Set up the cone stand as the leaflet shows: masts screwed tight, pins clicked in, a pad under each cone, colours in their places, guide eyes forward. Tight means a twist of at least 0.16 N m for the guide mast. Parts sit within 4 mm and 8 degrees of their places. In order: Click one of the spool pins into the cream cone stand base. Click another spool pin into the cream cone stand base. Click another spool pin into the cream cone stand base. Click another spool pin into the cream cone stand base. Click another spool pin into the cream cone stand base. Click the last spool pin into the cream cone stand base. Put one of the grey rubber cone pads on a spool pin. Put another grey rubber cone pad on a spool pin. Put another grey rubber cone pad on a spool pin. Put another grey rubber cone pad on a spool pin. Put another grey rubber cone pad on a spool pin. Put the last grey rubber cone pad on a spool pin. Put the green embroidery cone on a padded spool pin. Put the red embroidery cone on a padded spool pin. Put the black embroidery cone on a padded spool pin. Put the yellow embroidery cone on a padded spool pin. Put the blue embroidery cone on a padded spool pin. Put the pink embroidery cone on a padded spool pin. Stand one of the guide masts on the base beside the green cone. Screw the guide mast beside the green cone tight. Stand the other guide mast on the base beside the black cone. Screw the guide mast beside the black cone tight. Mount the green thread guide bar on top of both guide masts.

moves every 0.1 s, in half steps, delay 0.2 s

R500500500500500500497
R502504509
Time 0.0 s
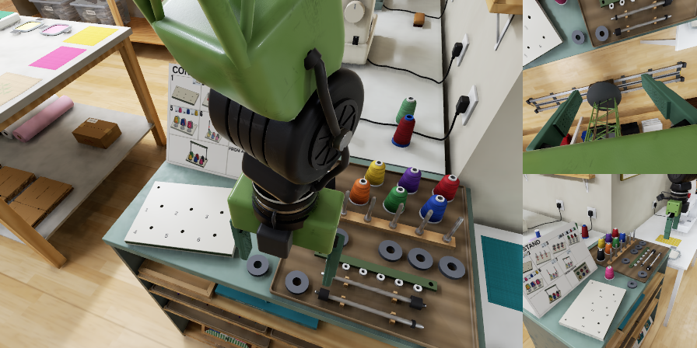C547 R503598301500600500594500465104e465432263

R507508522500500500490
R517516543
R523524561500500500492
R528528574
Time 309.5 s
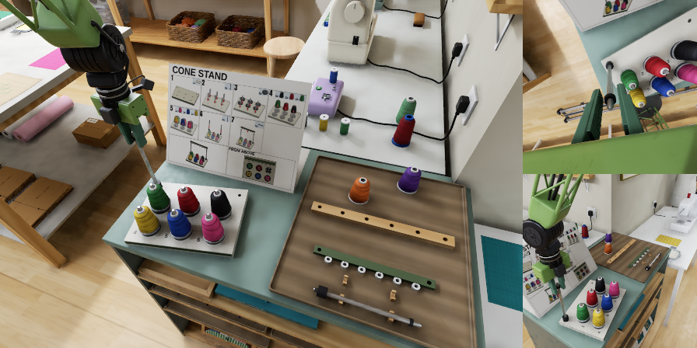C547 R416626397500600499596500471025e410469330

R500502500500438500500
R500500500500436500500
R500500500500436500500
R500500500500444500500
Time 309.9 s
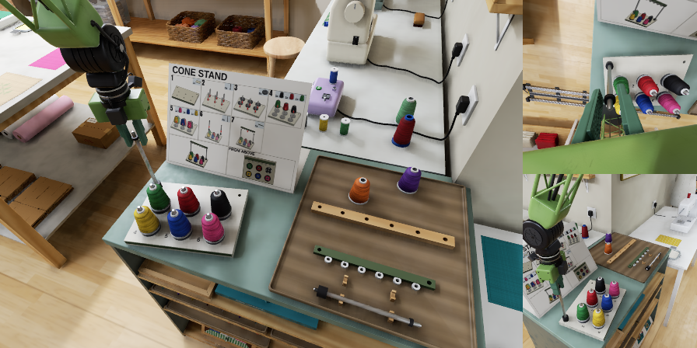C547 R416626397500600499598500518025e410469330

R500500500500468500500
R500500500500488500500
hold
hold
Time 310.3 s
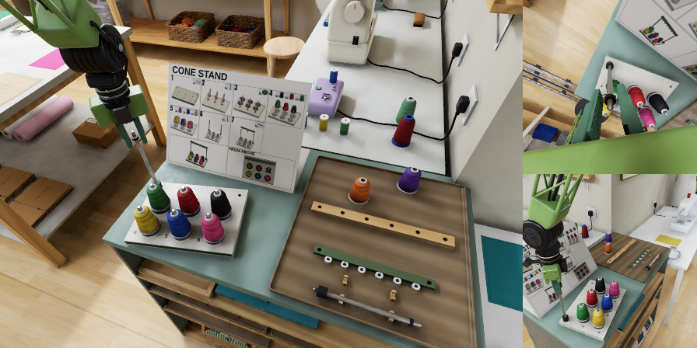C547 R416626397500600499590500544025e410468330

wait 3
R502500498500500500475
hold
R500500500
hold
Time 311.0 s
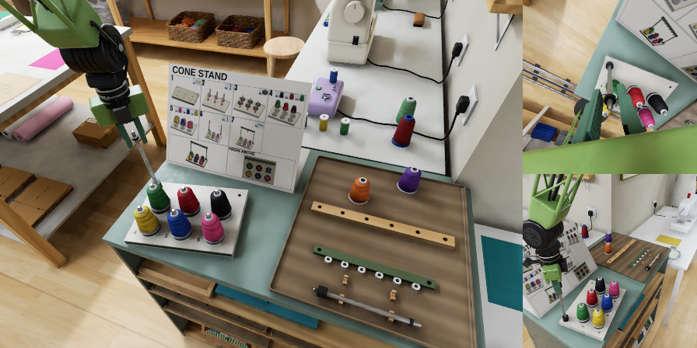C547 R416626397500600499590500544017e410468330

hold
hold
hold
hold
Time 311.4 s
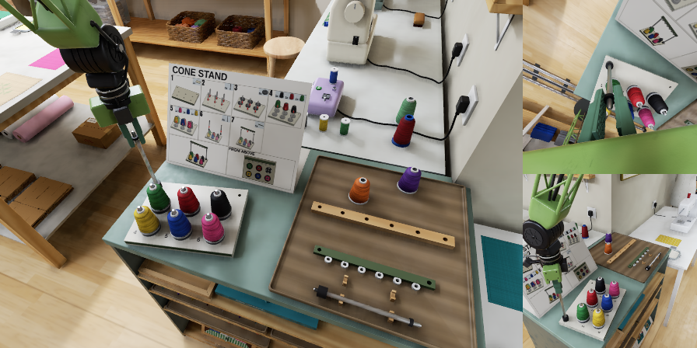C547 R416626397500600499590500544015e410468330

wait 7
R500500500
hold
hold
hold
hold
R500500500500508500500
R500500500500534500500
R500500500500560500500
R500500500500572500500
R500500500500572500500
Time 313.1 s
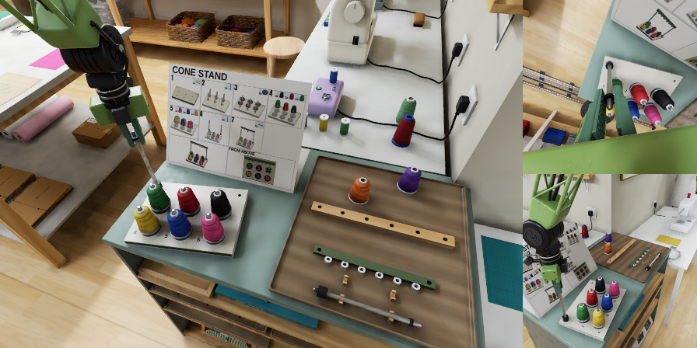C547 R416626397500600499599500515015e410468330

R500500500500572500500
R498500500500574500500
R498500500500574500500
R500500500500572500500
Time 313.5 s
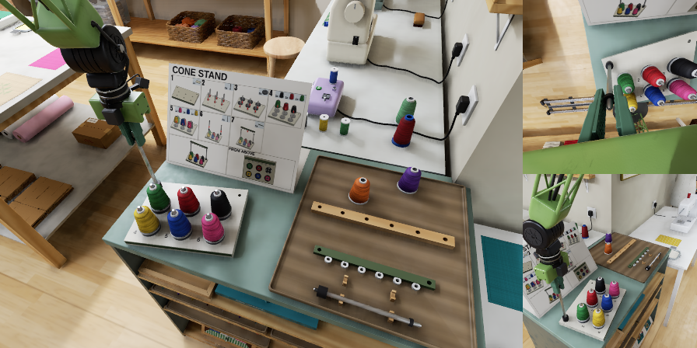C547 R416626396500600499592500461015e411469330

R500500500500572500500
R500500500500574500500
R500500500500574500500
R500500500500572500500
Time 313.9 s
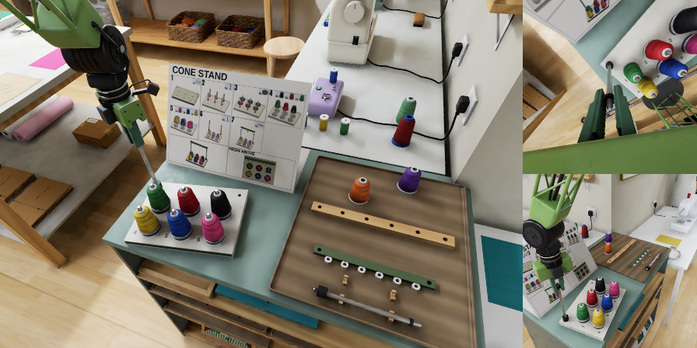C547 R416626396499600499559500419015e411468330

R500500500500572500500
R500500500500574500500
R500500500500574500500
R500500500500572500500
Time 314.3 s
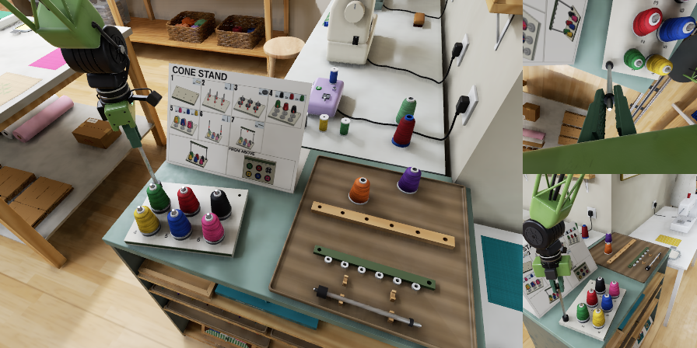C547 R416626396499600500509500400015e411468330

R500500500500572500500
R500500500500574500500
R500500500500574500500
R500500500500574500500
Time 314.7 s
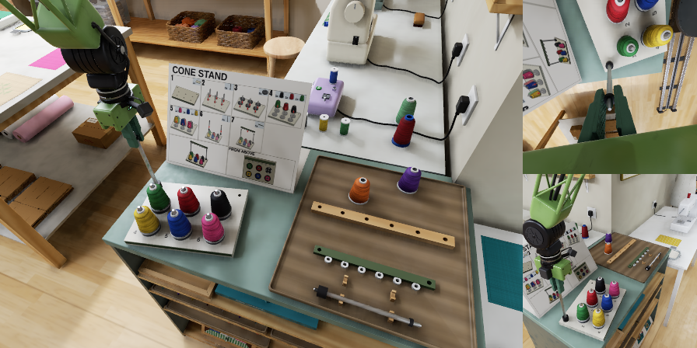C547 R416626396499600501456500410015e411468330

R500500500500572500500
R500500500500572500500
R500500500500568500500
R500500500500544500500
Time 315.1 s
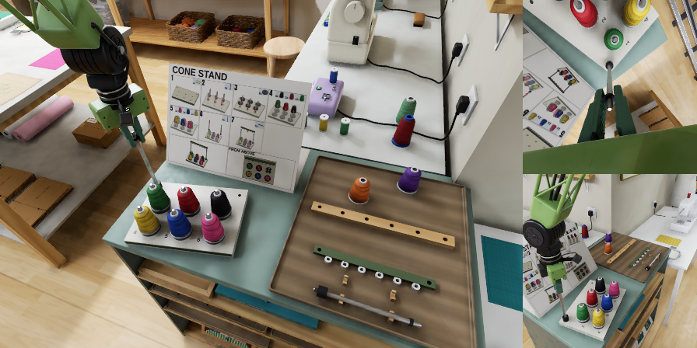C547 R416626396499600501420500440015e411468330

hold
hold
hold
R500500500500500500515
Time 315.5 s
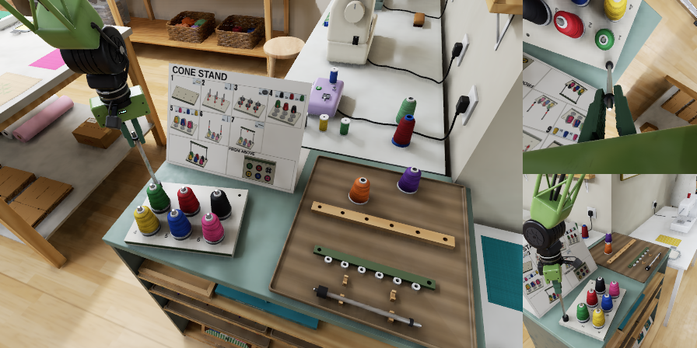C547 R416626396500600501410500457015e411468330

R500500500500500500510
hold
hold
hold
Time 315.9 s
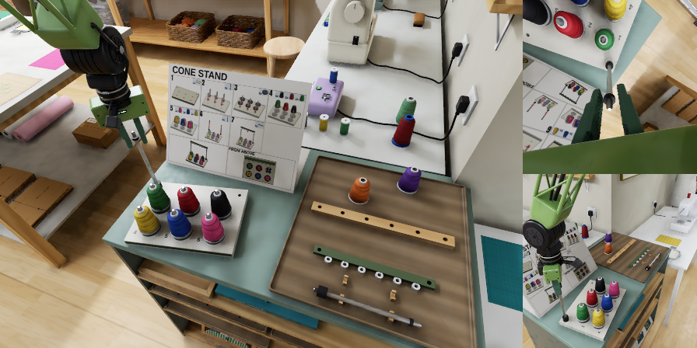C547 R416626396500600501410500457025e411468330

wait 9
R500500500500486500500
R500500500500462500500
R500500500500444500500
R500500498500438500500
R500500498500438500500
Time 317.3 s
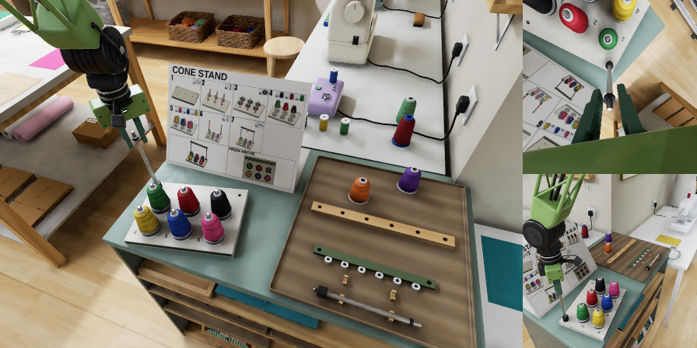C547 R416626396499600501427500432025e411468330

R500500500500438500500
R500500500500438500500
R500500500500438500500
R500500498500438500500
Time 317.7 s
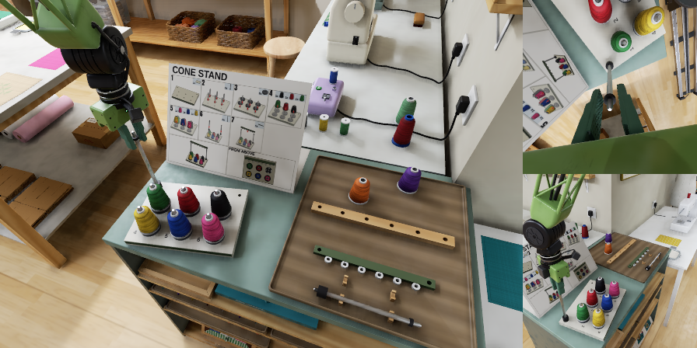C547 R416626396499600501459500409025e411468330

R500500500500436500500
R500500500500436500500
R500500500500438500500
R500500500500438500500
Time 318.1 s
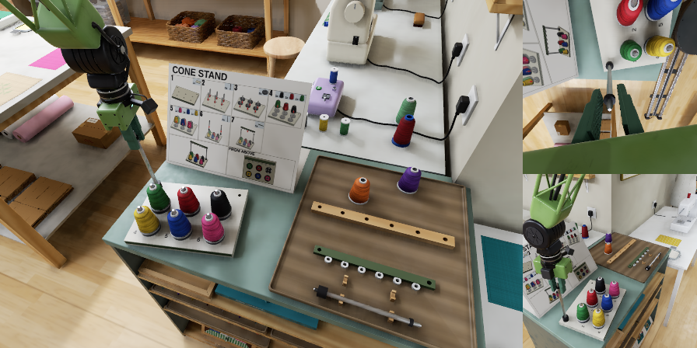C547 R416626396499600500505500400025e411468330

R500500500498438500500
R500500500498438500500
R500500500500438500500
R500500498500438502500
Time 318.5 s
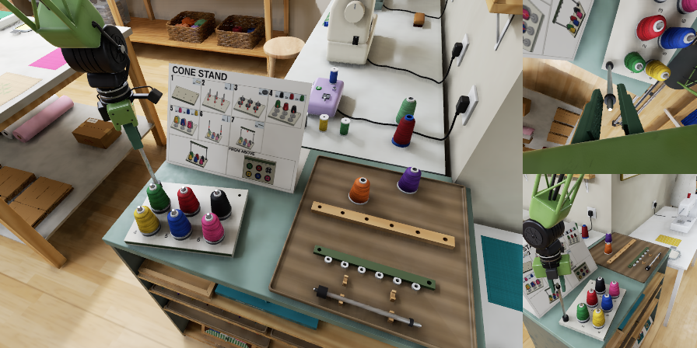C547 R416626396499600499554500416025e411469330

R500500498500438502500
R500502500500438500500
R500500500500438500500
R500500500500438500500
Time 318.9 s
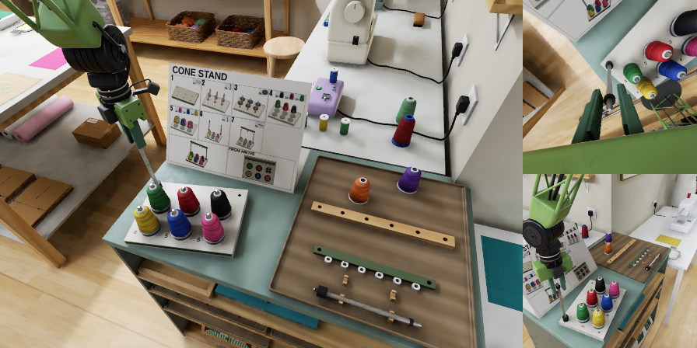C547 R416626396499600499583500444025e411469330

R502500500500438500500
R500500500500438500500
R500500500500438500500
R500500500500438500500
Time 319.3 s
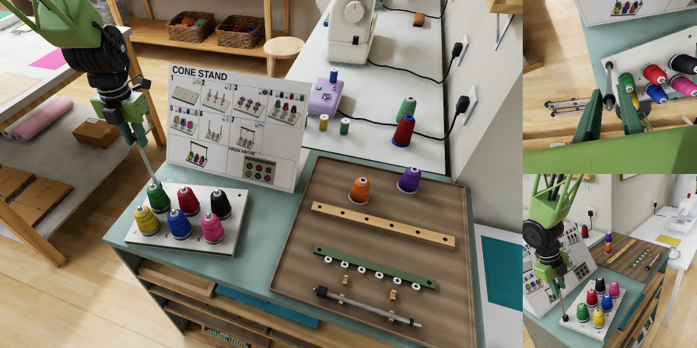C547 R416626397500600498600500493025e411469330

R500500500500438500500
R500500500500438500500
R500500500500452500500
R500500500500476500500
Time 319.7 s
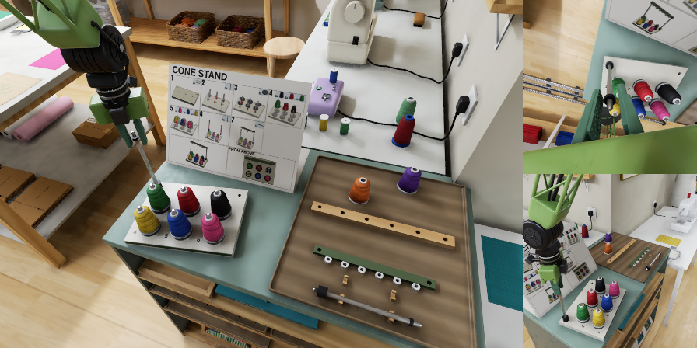C547 R416626397500600499593500538025e410469330

hold
hold
hold
hold
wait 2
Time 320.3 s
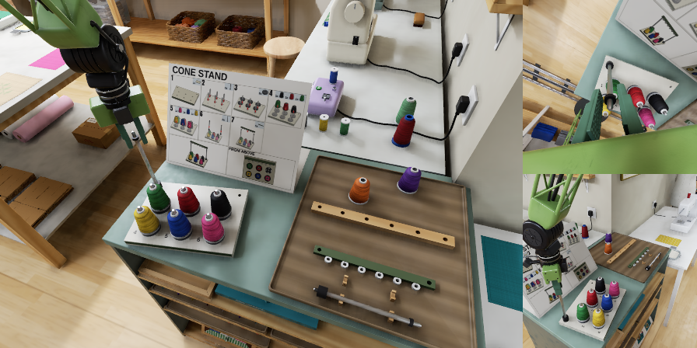C547 R416626397500600499590500543025e410469330

R500500500500500500475
hold
hold
hold
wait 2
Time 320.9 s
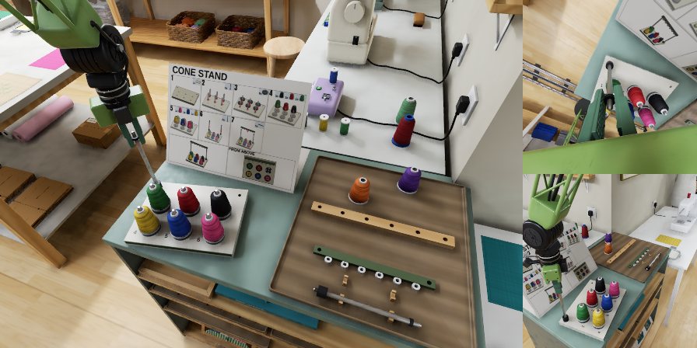C547 R416626397500600499590500543015e410469330

hold
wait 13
R500500500500516500500
R500500500500544500500
R500500500500566500500
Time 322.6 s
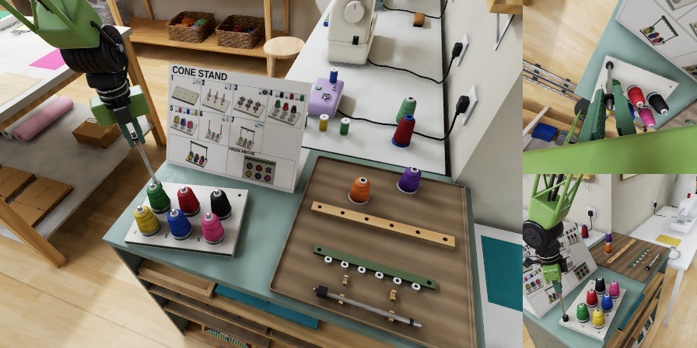C547 R416626397500600499592500539015e410469330

R498500500500574500500
R498500500500574500500
R500500500500572500500
R500500500500572500500
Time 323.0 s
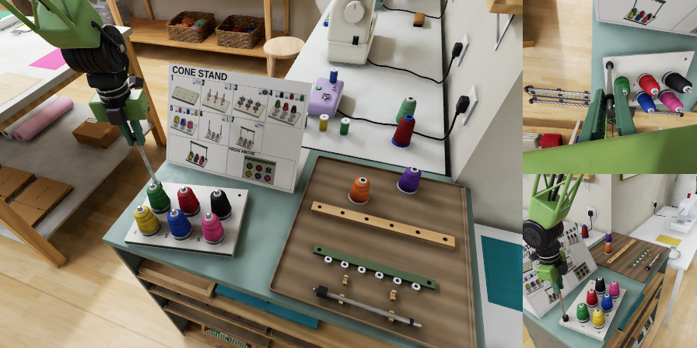C547 R416626397500600499599500489015e411469330

R500500500500574500500
R500500500500574500500
R500500500500572500500
R498500500500572500500
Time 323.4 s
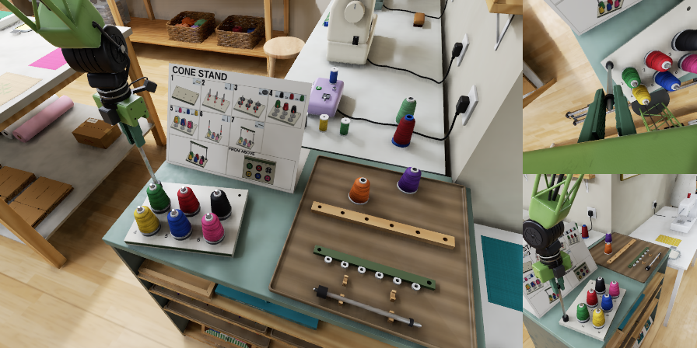C547 R416626396499600499579500439015e411469330

R500500500500574500500
R500500500500574500500
R500500500500500500500
hold
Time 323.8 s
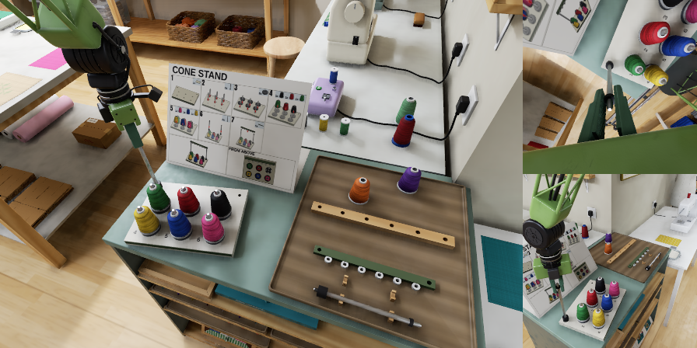C547 R416626396499600500537500407015e411469330

hold
hold
hold
R500500500500500500514
R500500500500500500510
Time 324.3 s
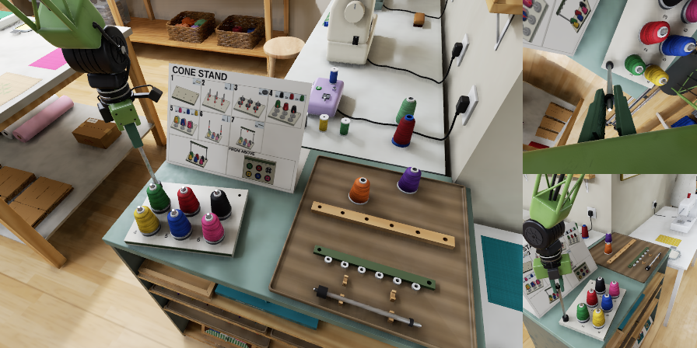C547 R416626396499600500549500413014e411469330

hold
hold
hold
hold
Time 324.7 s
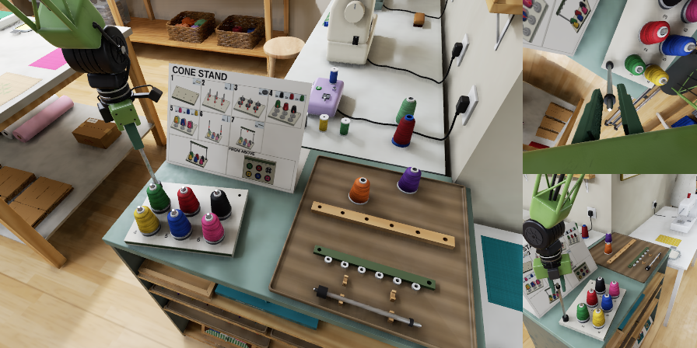C547 R416626396499600500549500413025e411469330

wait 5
R500500500500494500500
R500500500500472500500
R500500500500450500500
R500500500500438500500
R500500500500436500500
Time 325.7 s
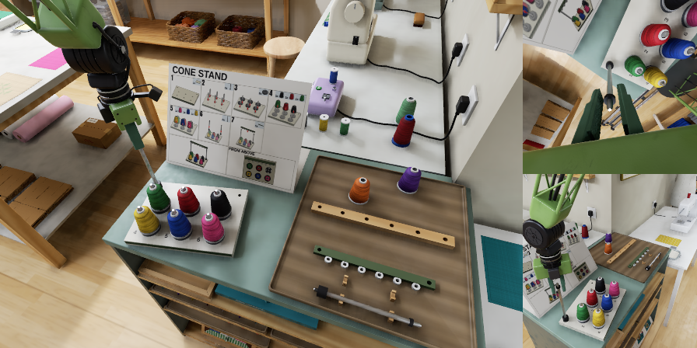C547 R416626396499600499560500420025e411469330

R500500500500438500500
R500500500500438500500
R500500500500438500500
R500500500500438500500
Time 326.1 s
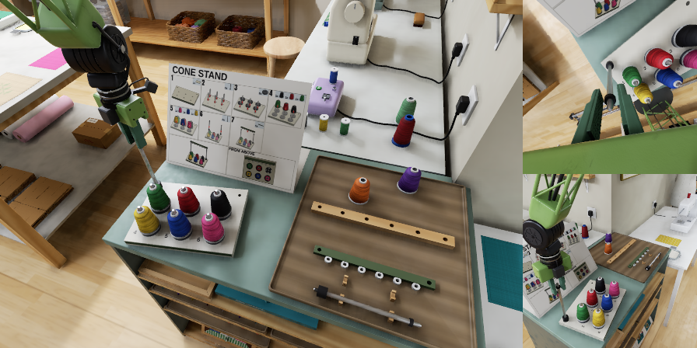C547 R416626396499600499590500456025e411469330

R500500500500444500500
R500500500500466500500
hold
hold
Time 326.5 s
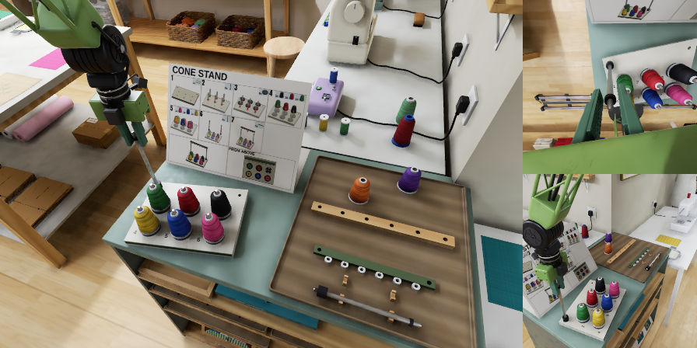C547 R416626397500600499600500498025e411469330

hold
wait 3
R500500498500500500475
hold
hold
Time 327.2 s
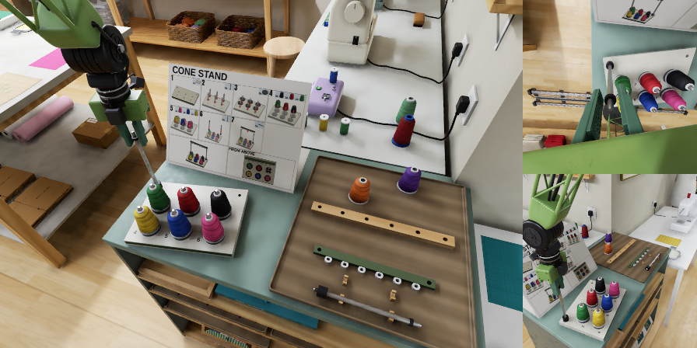C547 R416626397500600499600500498023e411469330

hold
hold
hold
hold
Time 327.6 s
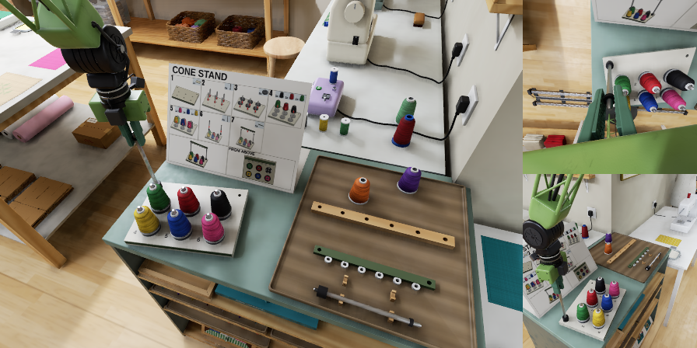C547 R416626396500600499600500498015e411469330

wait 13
R500500500500502500500
R500500500500510500500
R500500500500518500500
R500500500500522500500
R500500500500500500500
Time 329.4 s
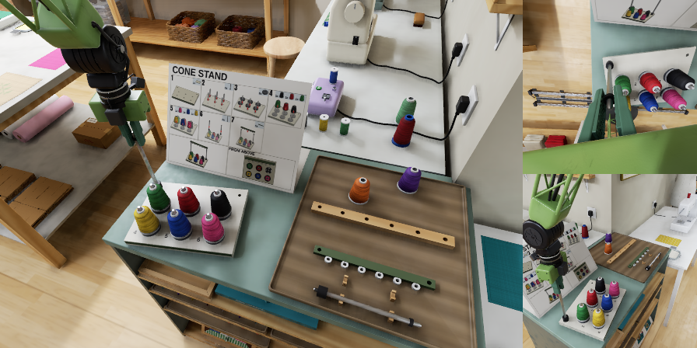C547 R416626396500600499600500494015e411469330

hold
hold
hold
hold
